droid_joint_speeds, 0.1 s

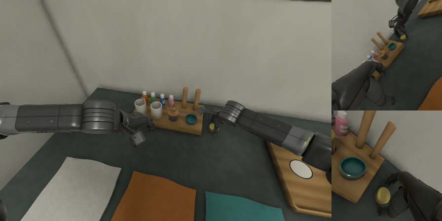R joints 73 25 -90 80 40 -62 68, 592 -91 28, 0 0 -100, 100 1 0, 66, tips 15 7 124, 23 87 126, 6 87 125, -10 40 66, -22 39 59. L joints 79 66 -87 138 49 -67 60, 374 184 141, 0 0 -100, -94 33 0, 64, tips 15 -7 124, 24 -87 126, 6 -87 125, -10 -40 66, -22 -39 59. Torso joints 303. Base. Head 14 43. Camera 89 22 596, 68 18 -71, 25 -97 -1

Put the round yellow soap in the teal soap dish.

[-0.01, 0.00, 0.00, 0.00, -0.01, 0.00, 0.01, 0.32, 0.000, 0.000, 0.000, 0.000, 0.000, 0.000, 0.000, 0.000, 0.000, 0.000, 0.000, 0.000, 0.000, 0.000, 0.000, 0.00, 0.00, 0.00, 0.00, 0.00, 0.00, 0.00, 0.32, 0.000, 0.000, 0.000, 0.000, 0.000, 0.000, 0.000, 0.000, 0.000, 0.000, 0.000, 0.000, 0.000, 0.000, 0.000, 0.000, 0.000, 0.000, 0.00, 0.00, 0.00]
